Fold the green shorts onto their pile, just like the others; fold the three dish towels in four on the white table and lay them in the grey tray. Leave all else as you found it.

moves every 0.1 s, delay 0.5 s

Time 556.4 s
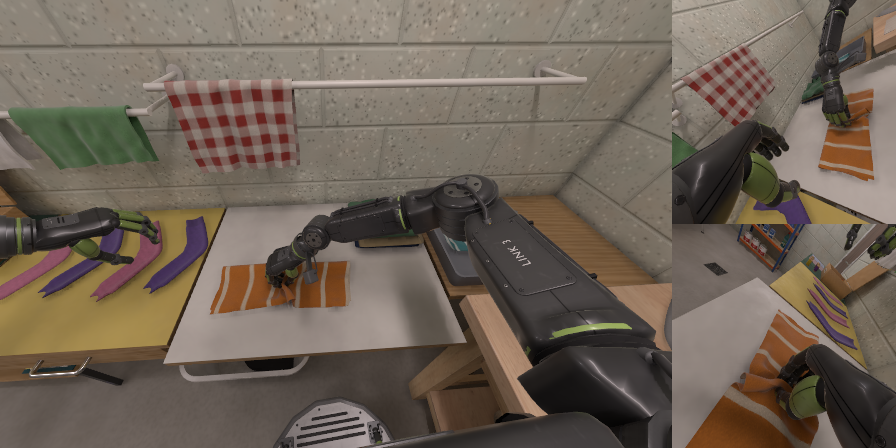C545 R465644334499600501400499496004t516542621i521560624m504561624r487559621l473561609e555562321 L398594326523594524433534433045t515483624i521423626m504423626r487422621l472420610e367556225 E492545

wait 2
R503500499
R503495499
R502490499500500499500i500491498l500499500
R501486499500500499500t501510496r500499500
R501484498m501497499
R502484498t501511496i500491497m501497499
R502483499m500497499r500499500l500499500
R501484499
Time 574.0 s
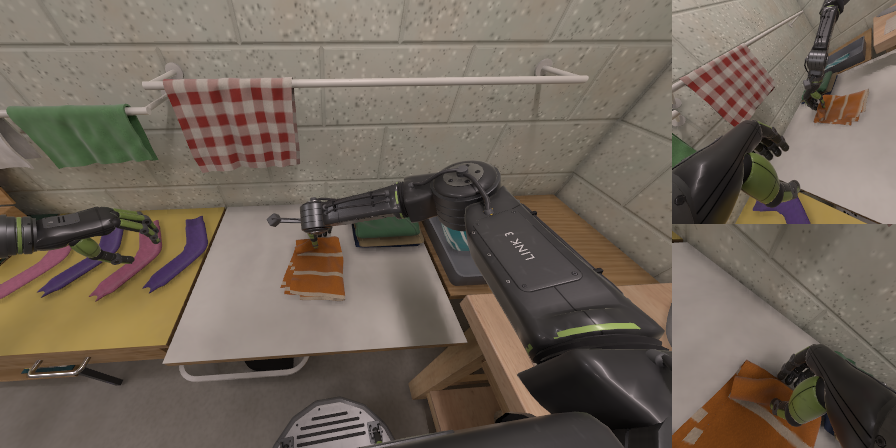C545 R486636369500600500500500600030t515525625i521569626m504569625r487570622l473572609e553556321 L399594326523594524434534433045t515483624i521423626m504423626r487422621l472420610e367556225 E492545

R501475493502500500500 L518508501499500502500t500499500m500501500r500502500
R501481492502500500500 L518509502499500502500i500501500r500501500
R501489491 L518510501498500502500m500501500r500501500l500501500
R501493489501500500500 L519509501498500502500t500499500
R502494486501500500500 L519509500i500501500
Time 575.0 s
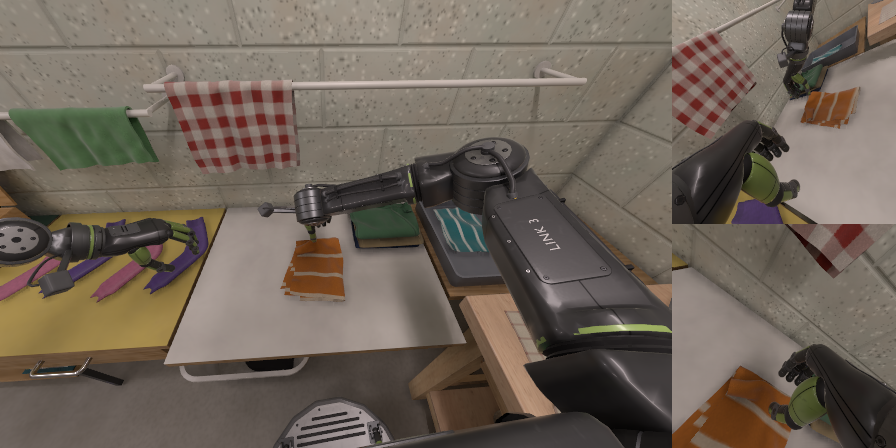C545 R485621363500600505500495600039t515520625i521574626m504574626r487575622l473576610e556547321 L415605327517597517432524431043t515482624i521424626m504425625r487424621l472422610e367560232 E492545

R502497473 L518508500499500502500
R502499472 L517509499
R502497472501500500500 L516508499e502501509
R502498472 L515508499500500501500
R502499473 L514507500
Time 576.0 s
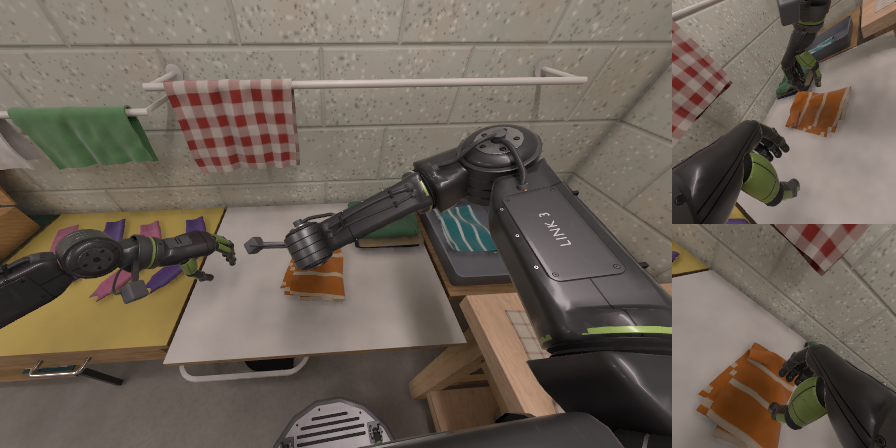C545 R486618338500600509500491600039t515520625i521574626m504574626r487575622l473576610e557542321 L433615327513598513431519430041t515481624i521425626m504426625r487425621l472423610e369565241 E492545

hold
hold
hold
R495502500500501500500 L499499499500499500500
R490505502500502500500r500499500 L497499498
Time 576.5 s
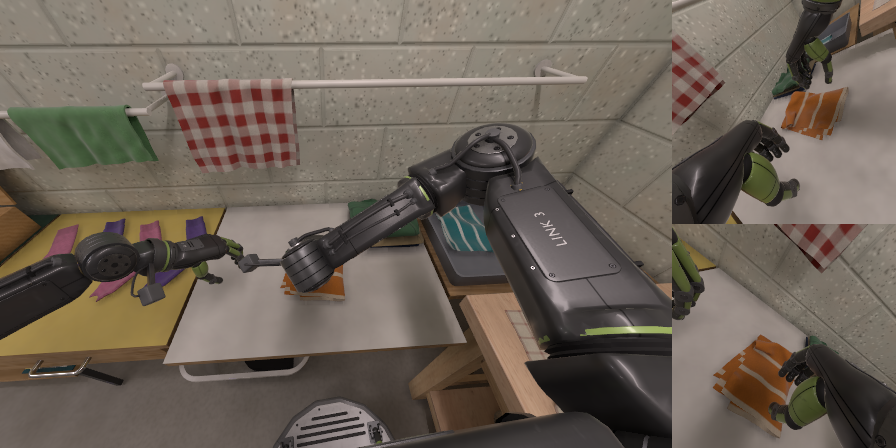C545 R487618330500600508500492600039t515520625i521574626m504574626r487575622l473576609e554542321 L437618327513598512431518430041t515481624i521425626m504426625r487425621l472423610e370567244 E492545

R486508503499502500500 L495499498500498500500
R486510503499503500500t500501500i500499500m500499500l499499500 L494499498500498501500
R486511503499503500500 L495499497500498501500
R487513504499503501500l500499500 L495498497501498500500
R488514504500503501500 L494498497501498500500
R490515503500502500500e484509498 L493499497500498500500
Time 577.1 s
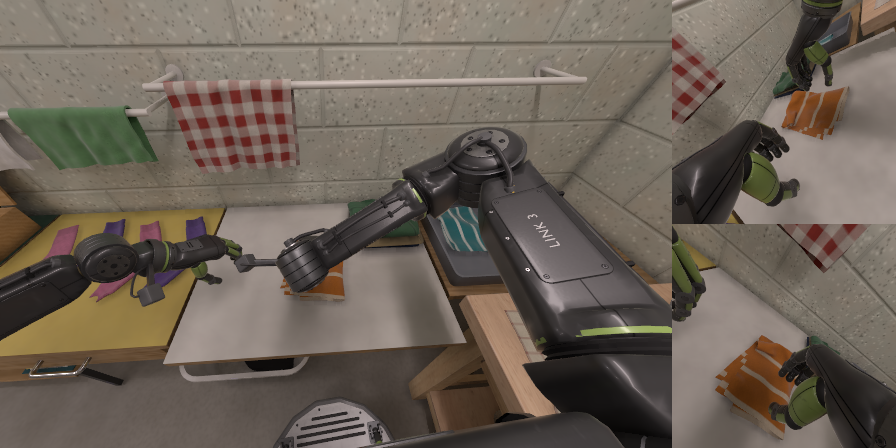C545 R484619331500600508501492600039t515520625i521574626m504574626r487575622l473576610e552544321 L436618327513598512431517430041t515481624i521425626m504426625r487425621l472423610e369566243 E492545

R492515503500502500500 L494499497500498500500
R494516503 L494499497500498500500
R495516502499501501500 L494498497
R497516502 L495499498500499500500
R498515502500501500500 L496499498
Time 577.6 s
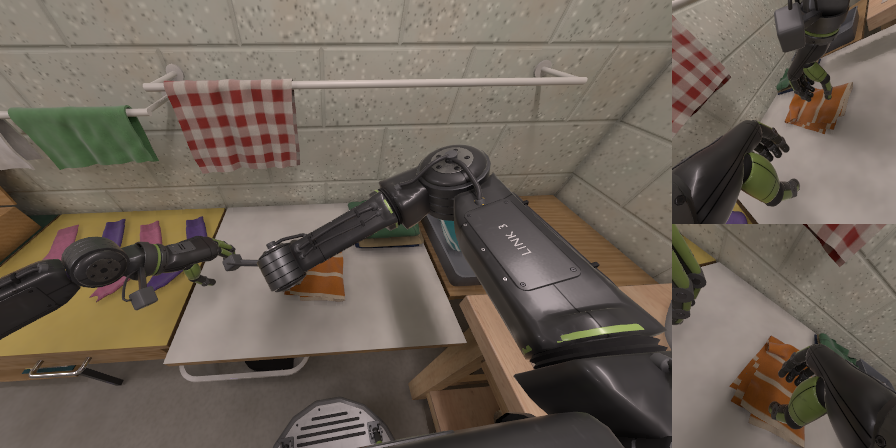C545 R477626333501600506507494600037t515521625i521573626m504573625r487574622l473575609e544550321 L432618326512598513434518427041t515481624i521425626m504426625r487425621l472423610e369565240 E492545

R499512501 L496499498500499501500
R500506500
R501502499
hold
R501499499
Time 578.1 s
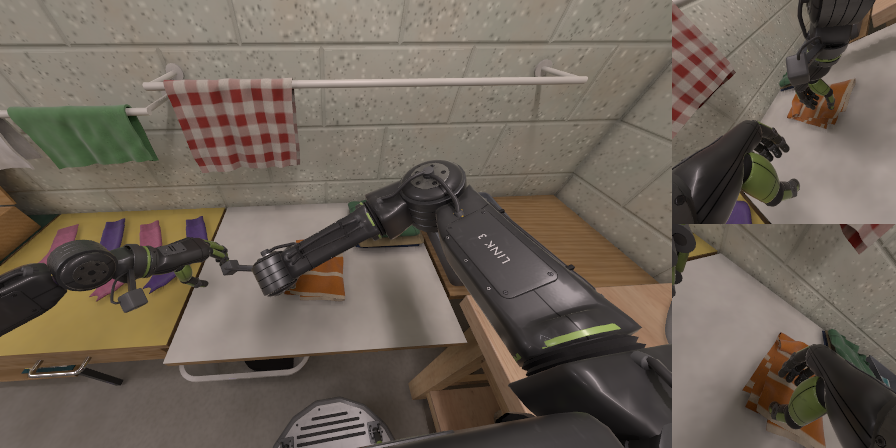C545 R473635335501600504509496599037t515521625i521573626m504573625r487574622l473575609e539556320 L428618325512598513436518425041t515481624i521425626m504426625r487425621l472423610e368564237 E492545

hold
hold
R501500499
R501502499
R501504499
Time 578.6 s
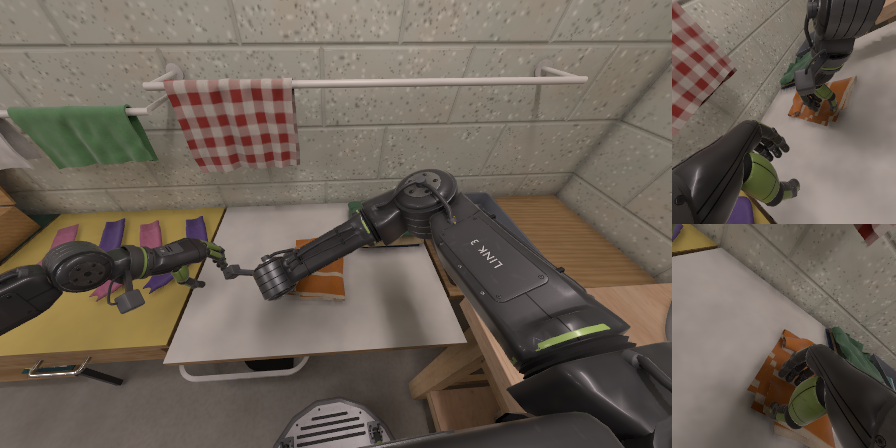C545 R473639335501600505510495599037t515521625i521573626m504573625r487574622l473575609e538559320 L427618325511599513437517425041t515481624i521425626m504426625r487425621l472423610e368563236 E492545

R501505500
R501504500
R501503499
R501502499
R501501499
R501501499
hold
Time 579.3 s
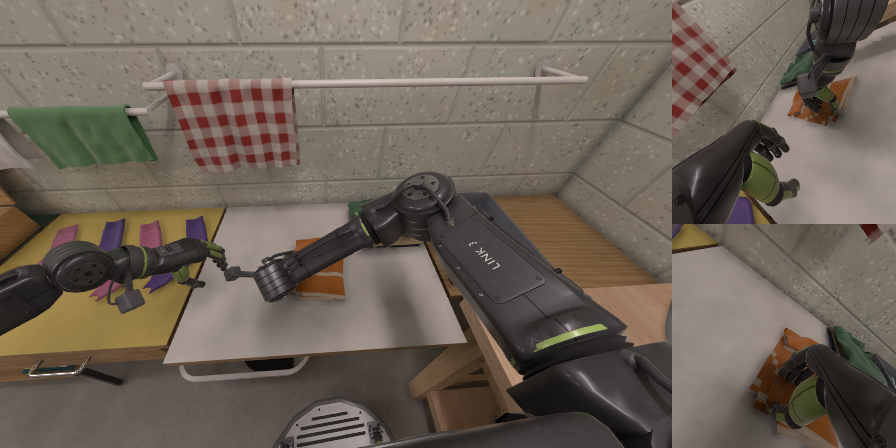C545 R472641335501600505510495599037t515521625i521573626m504573625r487574622l473575609e537560319 L427618325511599513437517425041t515481624i521425626m504426625r487425621l472423610e368563237 E492545

hold
R502500499
hold
Rt501500500
hold
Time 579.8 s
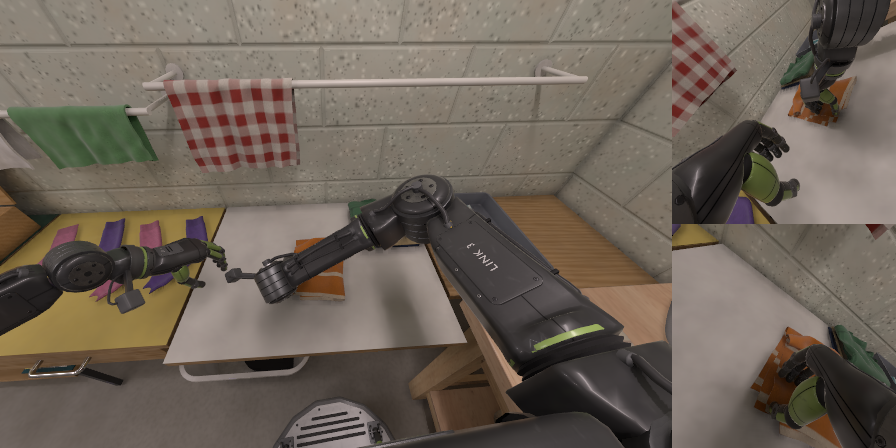C545 R472642335501600505510495599037t515521625i521573626m504573625r487574622l473575609e537561319 L427618325511599513437517425041t515481624i521425626m504426625r487425621l472423610e368563237 E492545

R501500500
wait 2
R501500499499500500500
R501501500497500500500
R501501500497500501500
R501500499
hold
Rt500499500
Ri500500499
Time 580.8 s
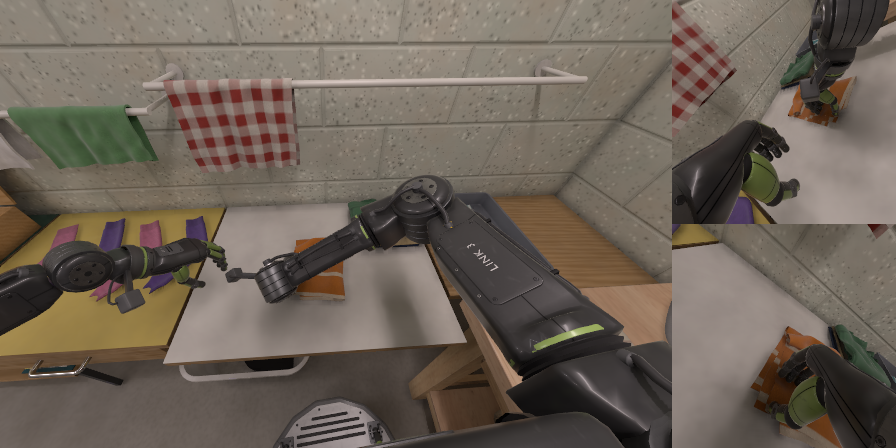C545 R472643335501600504510496599037t515521624i521573626m504573625r487574622l473575609e537561319 L427618325511599513437517425041t515481624i521425626m504426625r487425621l472423610e368563237 E492545

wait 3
Ri500501501r500496500l500497500
R501501498500500500500t500508499i500498500m500498500r500494500l500495500
R501501498501500500500t501515497i500493499m500496499
R501500497t502521495i500490498m500494498l500497500
R501500497t501516496i500491499m500494499r500497500l500497500
R501500497t501510497i500493499m500494499r500497500l500496500
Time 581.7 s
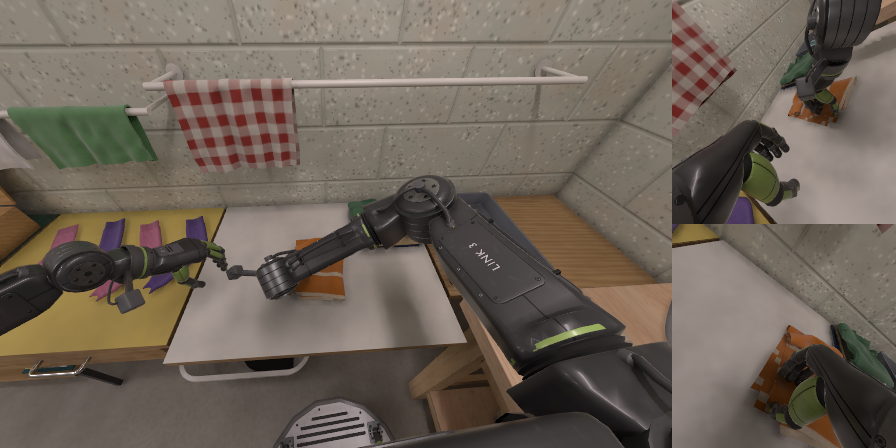C545 R472643335500600501510499599037t515521624i521573625m504573625r487574622l473575609e538561319 L427618325511599513437517425041t515481624i521425626m504426625r487425621l472423610e368563237 E492545

R501500498t500506499i500495499m500495500r500496500l500496500
R501501498t500506499i499495499m500495500r500496500l500496500
R500500498t500504499i500496499m500496500r500496500l500496500
R500500497t500503499i500496499m500496500r500496500l500496500
R501500497t500504499r500497500l500497500
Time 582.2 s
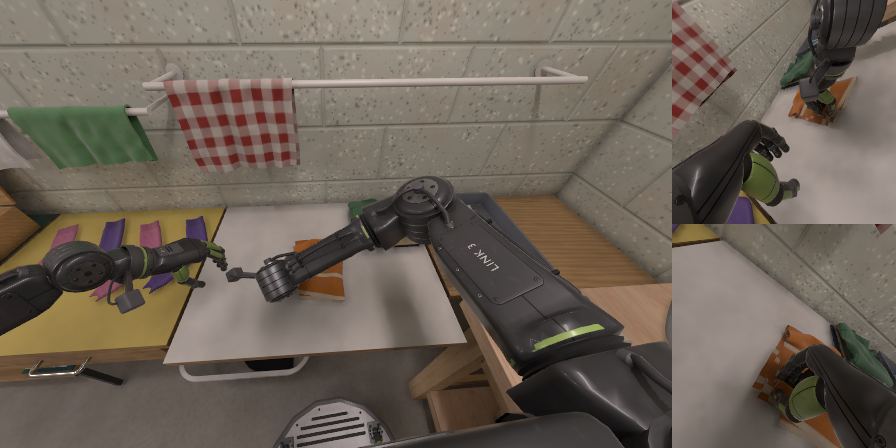C545 R472643335500600502510498599011t516540620i521564624m504567624r487567622l473569610e538562319 L427618325511599513437517425041t515481624i521425626m504426625r487425621l472423610e368563237 E492545

R501501497i500496499m500497500r500497500l500498500
R501501497t500505499m500497500l500498500
R501500497t500505498i499495499m500497500r500498500
R501500497t500506498i499494499m500497500l500498500
R501501497i500493499m500497500r500498500
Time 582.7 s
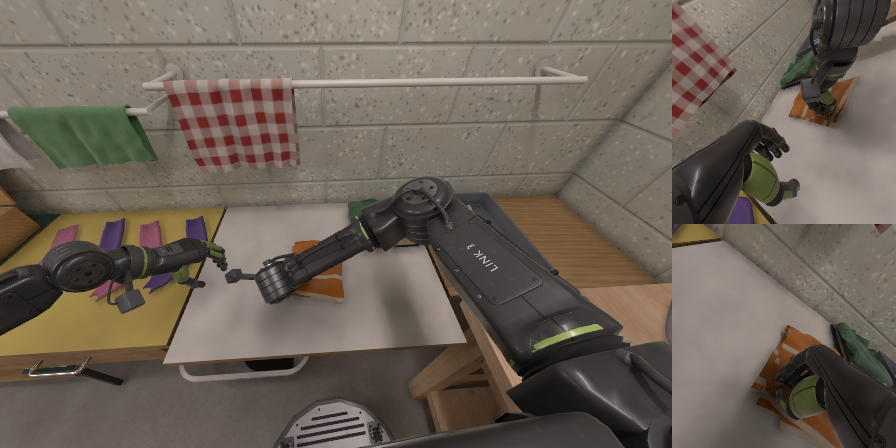C545 R472643334500600502510497599001t516544620i521559623m504561624r487561622l473563610e538562319 L427618325511599513437517425041t515481624i521425626m504426625r487425621l472423610e368563237 E492545

R501501497i500493498m500497499l500498500
R501501497t501508497i500493498m500496499r500498500
R501501497l500498500
R501501496i500493498
Ri500492498r500499500
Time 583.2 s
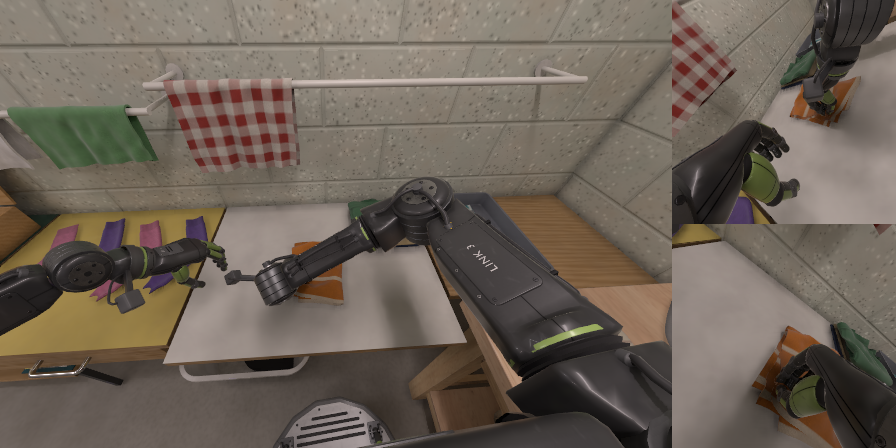C545 R472643333500600503510497599000t516545620i520559624m504559624r487558622l473560610e538562319 L427618325511599513437517425041t515481624i521425626m504426625r487425621l472423610e368563237 E492545

R501500497
Rt501509496m500496499r500499500
R501501499i499492497r500499500l500499500
R501501499t501510496
Rr500499500
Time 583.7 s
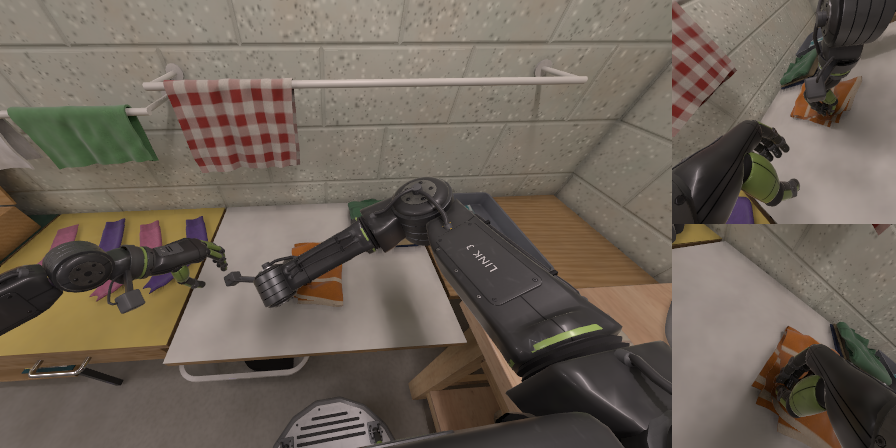C545 R472643333500600503510497599000t516545621i521558624m504558624r487556622l473557610e537562319 L427618325511599513437517425041t515481624i521425626m504426625r487425621l472423610e368563237 E492545

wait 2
R501495498
R502490498
R502486499i500491497
R503484499500499500500m500498500l499499500
R504483498
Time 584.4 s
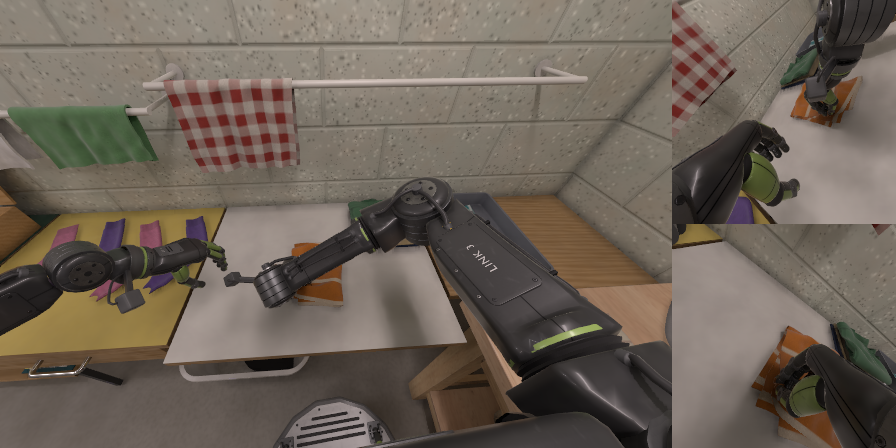C545 R472643332500600503510497599000t516545621i521558625m504556624r487554622l473556610e537562319 L427618325511599513437517425041t515481624i521425626m504426625r487425621l472423610e368563237 E492545

R505483497500499500500t501510496
R506484496500498500500r500499500
R508484496m501498499e506486502
R510484496500498500500t501511496i499490497l500499500
R511485494500498500500
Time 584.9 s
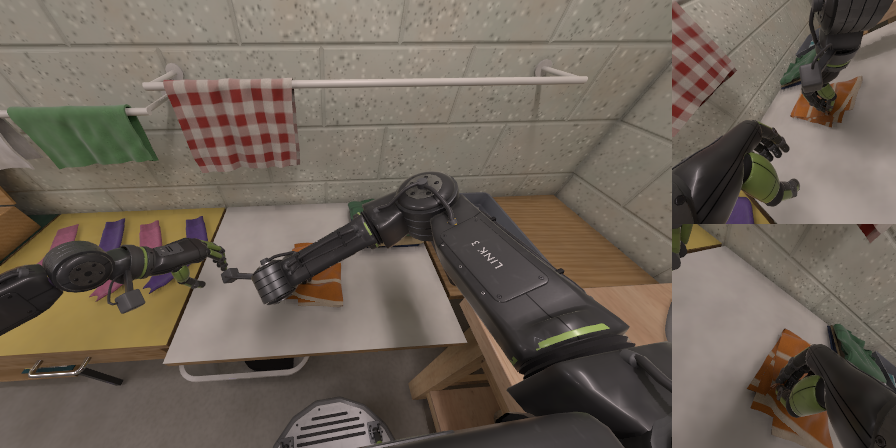C545 R473638332500600502509498600000t516545621i521558625m504555623r487554622l473556610e539559320 L427618325511599513437517425041t515481624i521425626m504426625r487425621l472423610e368563236 E492545

R513486494500498500500
R514487494500498500500i499489496m500497499r500499500
R515488494500497500500l500499500
R514490493500497500500t501512495
R513491494501498500500
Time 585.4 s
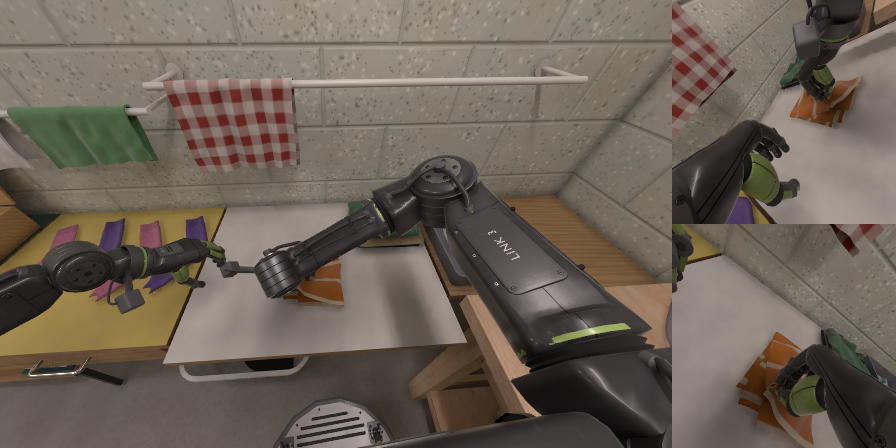C545 R476630330500600502506498600000t516545621i521558625m504554624r487553622l472555610e543553321 L427618325511599513437517425041t515481624i521425626m504426625r487425621l472423610e368563236 E492545

R512492495501498500500
R508495497
hold
hold
hold
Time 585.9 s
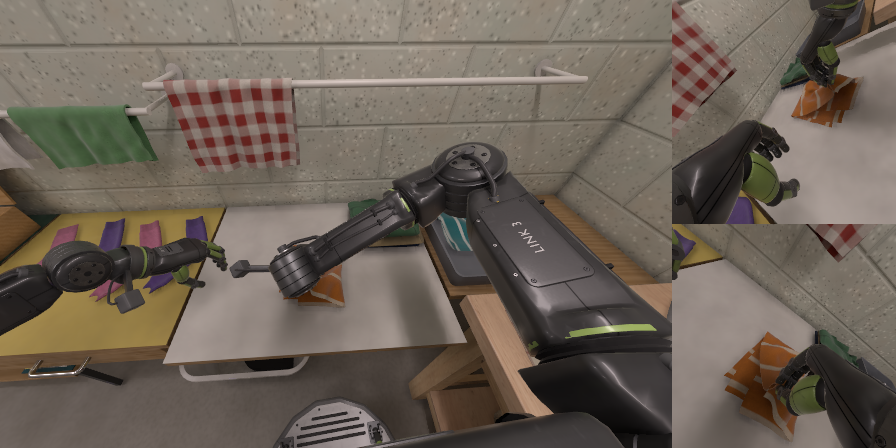C545 R483624327500600503502497600000t516545622i521558625m504554624r487552622l472554610e551548321 L427618325511599513437517425041t515481624i521425626m504426625r487425621l472423610e368563236 E492545

R502499499 Li500501500
R505497498500499500500 L506499499500498500500
R510495498 L510500499499496500500
R513494499500498500500 L513500499499495501500
R514494499500498500500e513492499 L514500500499495501500t500499500i500501500m500501500r500501500l500501500
R515494499500497500500 L516500500499494501500
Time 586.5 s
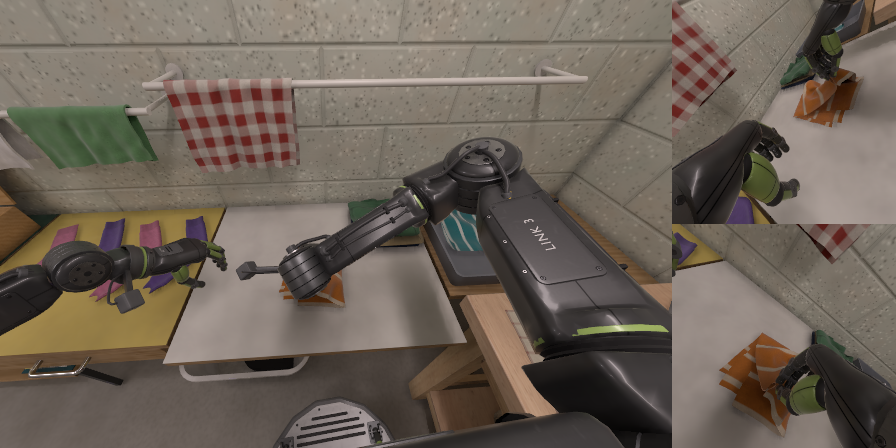C545 R485622326500600503500497600000t516545622i521558625m504554624r487552622l472554610e554547321 L427618325511599513437517425041t515481624i521425626m504426625r487425621l472423610e368563236 E492545

R516494498500497500500 L516501500499494501500
R516494498500497500500 L517502500499494501500
R517495498500497500500 L518501500499494501500t500499500
R518495499500496500500 L519501500499494501500
R519496499500496500500 L519502500499494501500
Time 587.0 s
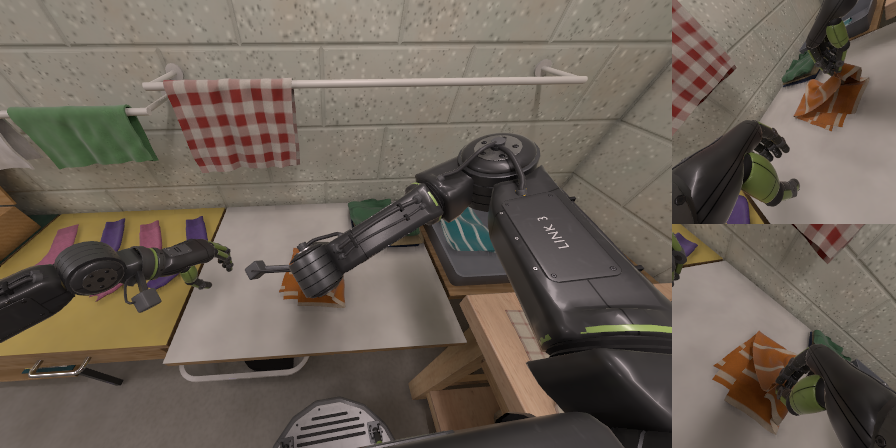C545 R489620326500600503498497600000t516545622i521558625m504554624r487552622l472554610e559545321 L430618325509599513441516421041t515481624i521426626m504426625r487425621l472423610e368565239 E492545

R519497498500496500500e521494494 L520502500499494500500
R519498498500496500500 L520502500499494500500
R519498498500496500500 L520503500499494501500
R519498498500496500500 L520503500499494501500l500501500
R520500498500496500500 L521503500499495501500
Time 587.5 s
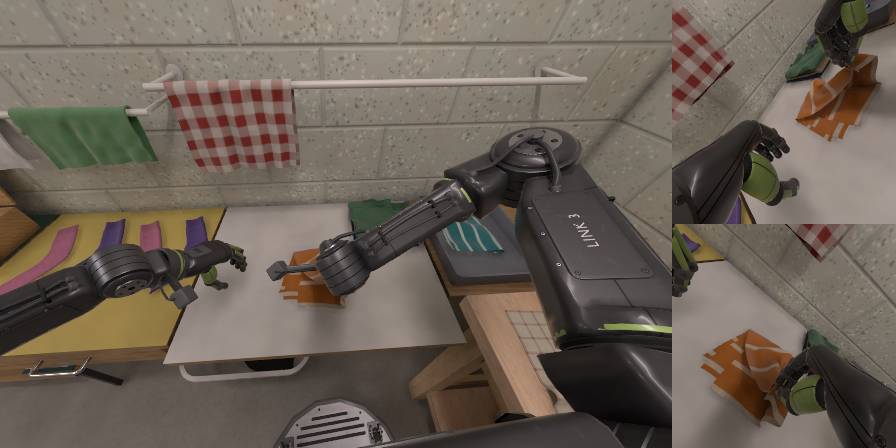C545 R497618325500600503492497600000t516545622i521558625m504554624r487552622l472554610e569542319 L439620325507599511450513414039t515480624i521427626m504427625r487426621l472424610e370569246 E492545

R520501498500496500500 L520503500499495501500e513509521
R519500498500496500500 L520504500499495501500
R518500498500496500500 L519503500499496501500
R517501498500496500500 L518504499498496500500
R516501499500496500500e520499488 L517504500499496500500
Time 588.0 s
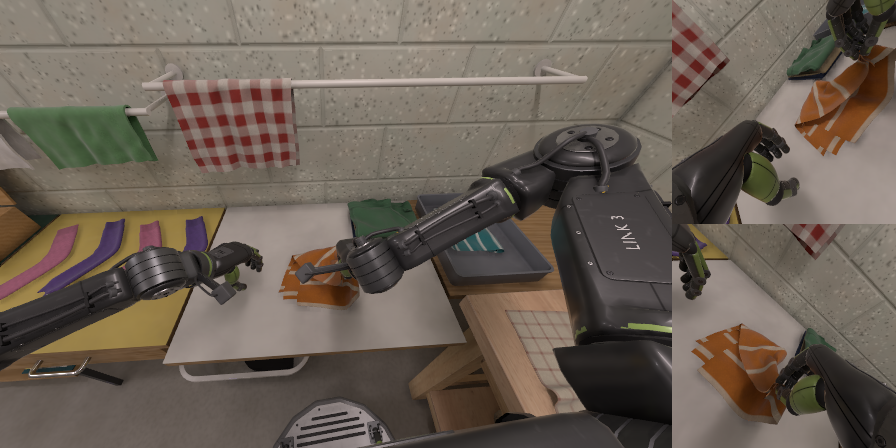C545 R508616325500600504484496599000t516545622i521558625m504554624r487552622l472554610e581540316 L450622326505599509461510409038t515480624i521427626m504427625r487426621l472424610e375575255 E492545

R515502499500496500500e519499488 L516504500499496501500
R513502498500496500500 L514503500499497501500
R512503498500497500500 L513502500499497500500
R511502498500497500500e516506489 L511502499
R507501498e511507492 L507501499500499500500
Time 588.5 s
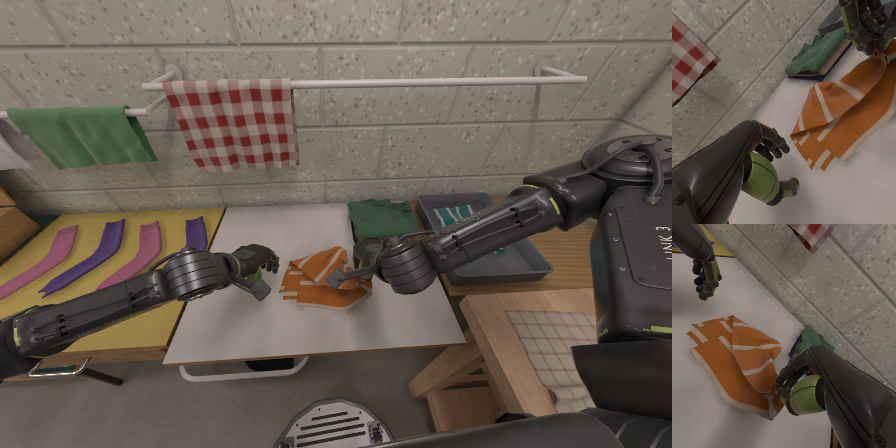C545 R517617324499600504476496597000t516545622i521558625m504554624r487552622l472554610e594541310 L460624326503600507469507405038t515480624i521427626m504427625r487426621l472425610e381581265 E492545

hold
hold
hold
hold
hold
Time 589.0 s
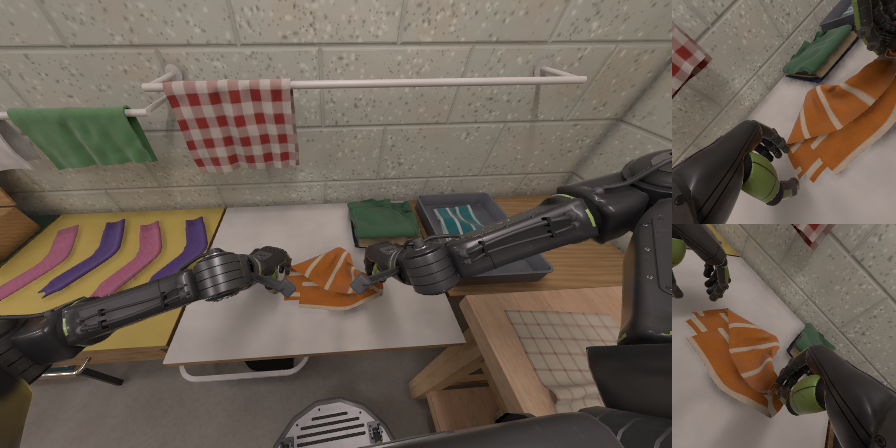C545 R524619324499600503470497595000t516545622i521558625m504554624r487552622l472554610e603542303 L467626326502600505474505404038t515480624i521427626m504427625r487426621l472425610e388586271 E492545

hold
L499500499
hold
hold
hold
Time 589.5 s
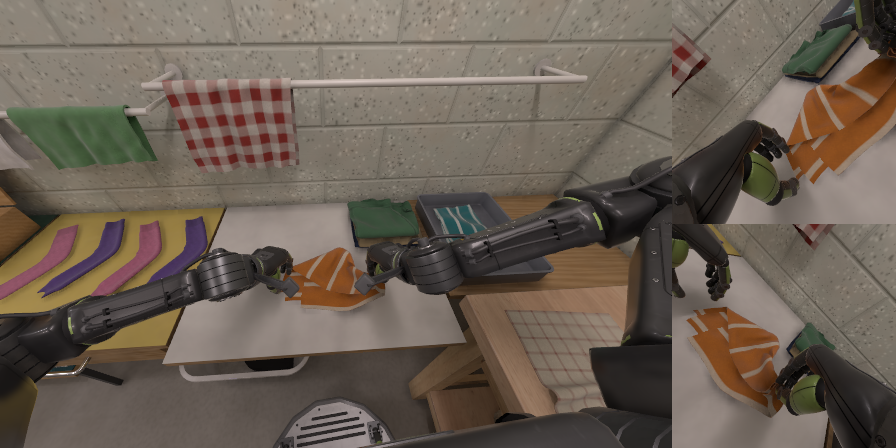C545 R525619324499600503469497595000t516545622i521558625m504554624r487552622l472554610e604543303 L468626326502600505475505403038t515480624i521427626m504427625r487426621l472425610e388586272 E492545

L506500499
L513502498500499501500
L517504497499499501500
L517506497
L516508497499499500500
L516510497500498500500
L514511497500498500500e513507507
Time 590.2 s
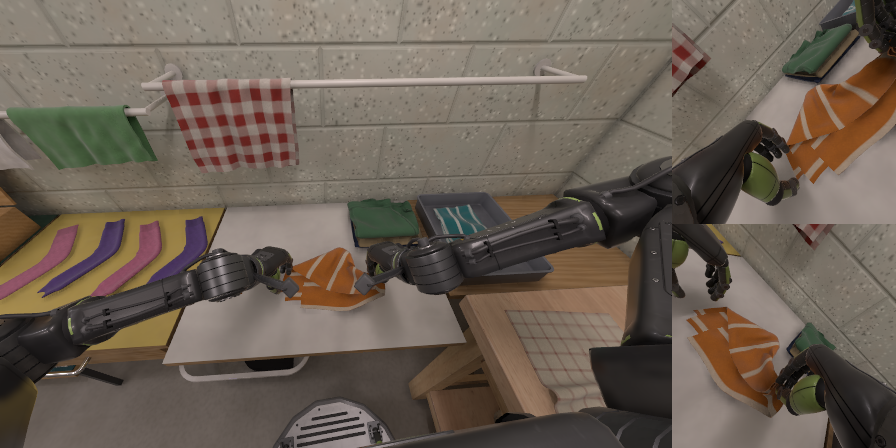C545 R525619324499600503469497595000t516545622i521558625m504554624r487552622l472554610e604543303 L468627326502600505475505403038t515480624i521427626m504427625r487426621l472425610e389586272 E492545

L511511497
L509512498500499500500
L507514497
L505513497500499500500
L503512498
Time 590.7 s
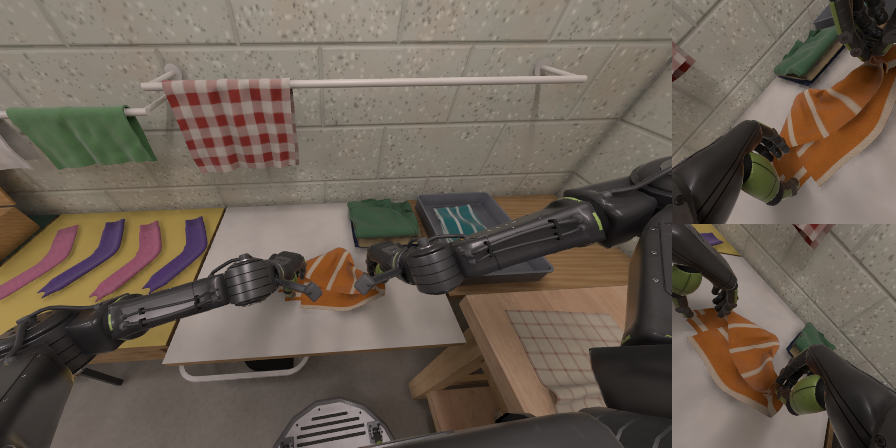C545 R525619324499600503469497595000t516545622i521558625m504554624r487552622l472554610e604543303 L477631325501600504477504403038t515480624i521427626m504427625r487426621l472425610e397591277 E492545

L502507498500499500500
hold
hold
hold
L499501499
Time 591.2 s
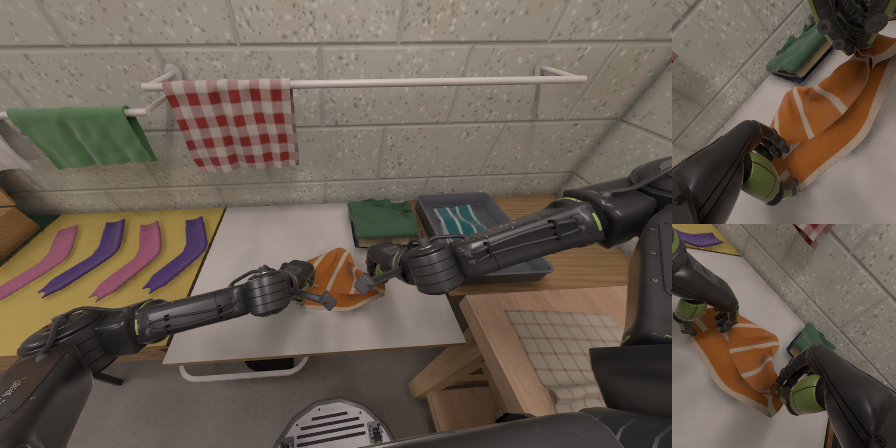C545 R525619324499600503469497595000t516545622i521558625m504554624r487552622l472554610e604543303 L481638324500600503479503402038t515480624i521427626m504427625r487426621l472425610e401596278 E492545

L499504499
L499505499
L500505500
L500504500
L500503499
L500503499
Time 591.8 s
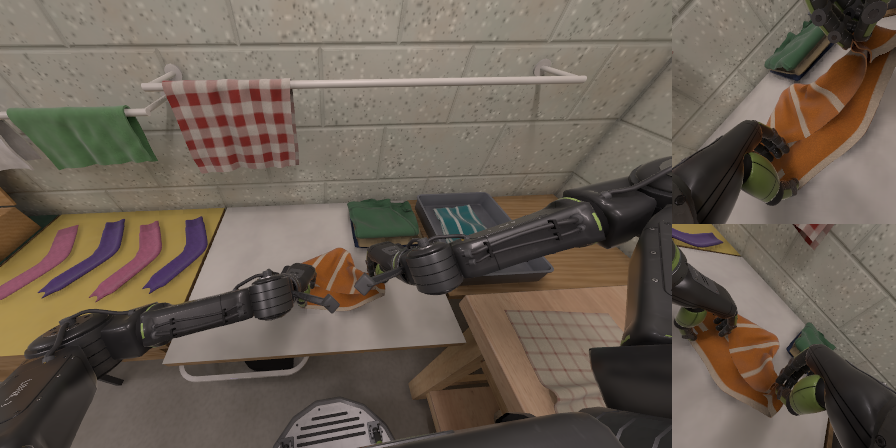C545 R525619324499600503469497595000t516545622i521558625m504554624r487552622l472554610e604543303 L482640324500600503480503402038t515480624i521427626m504427625r487426621l472425610e402597277 E492545

hold
hold
hold
hold
hold
